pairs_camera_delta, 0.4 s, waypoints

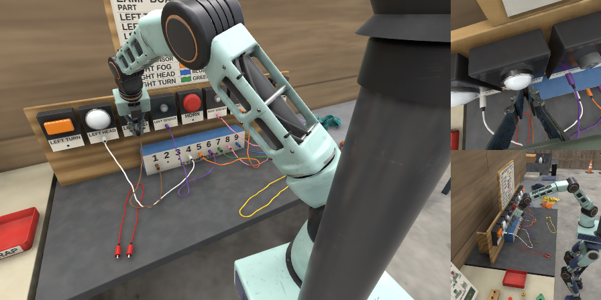R -320 -74 825, -22 52 83, 89 -25 39, 13. Base. Camera 558, -1 -86 -52

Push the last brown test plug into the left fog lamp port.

position x=+1 y=+0 z=+0 rotation rx=+0.1 ry=-0.1 rz=+0.1 grip=+15 | base forward=+0 left=+0 turn_left=+0.0
